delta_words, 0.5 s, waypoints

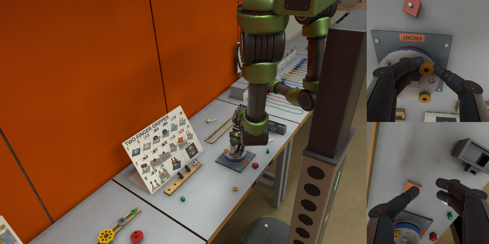R 331 962 1420, 0 100 0, 99 0 -16, 27, tips 0 -23 146, 12 21 146, -12 22 146. L 185 1009 1151, 1 100 0, -66 1 -75, 15, tips 0 17 145, 12 -15 146, -12 -16 146. Base. Camera 1883, -6 56 83, 99 10 0

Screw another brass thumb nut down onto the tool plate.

R near 1 close 1t500501500i500500500m500500500 L away 2 cw 72 close 15t500491497i500505499m500506498 B500500500
